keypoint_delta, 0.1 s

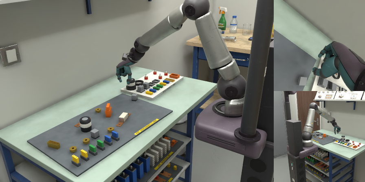R -88 548 1337, 0 100 0, -80 0 60, 23, tips 15 20 124, 15 73 125, 7 44 74, -10 40 66, -21 39 59. Base. Camera 654, -2 41 91, 100 4 0

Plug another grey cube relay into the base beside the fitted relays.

R481501435485499511513499490t500510498i501490498m500500499r500500499l500501499 B500500500
